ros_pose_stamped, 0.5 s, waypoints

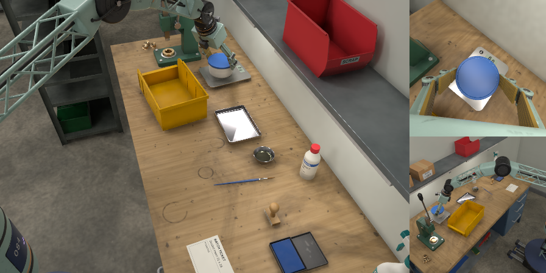R 1025 670 93, 37 25 -90, 56 -83 0, 128. Camera 521 -649 1007, 21 67 -71, 95 -31 -1
pose: {position: {x: 1.0250, y: 0.6701, z: 0.0935}, orientation: {x: -0.931, y: -0.284, z: -0.219, w: 0.066}}
gripper: {position: 0.1285}

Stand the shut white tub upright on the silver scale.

pose: {position: {x: 1.0250, y: 0.6701, z: 0.0815}, orientation: {x: -0.929, y: -0.285, z: -0.224, w: 0.069}}
gripper: {position: 0.1188}
